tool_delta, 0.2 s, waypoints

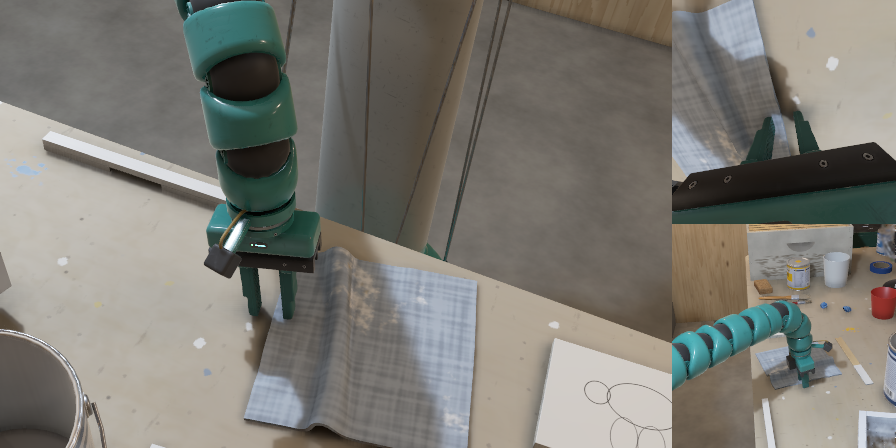R -13 729 575, 10 99 -13, -98 12 16, 28. Camera 745, 6 72 69, 100 -8 0

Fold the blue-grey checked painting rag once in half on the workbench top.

R501500501500500500472
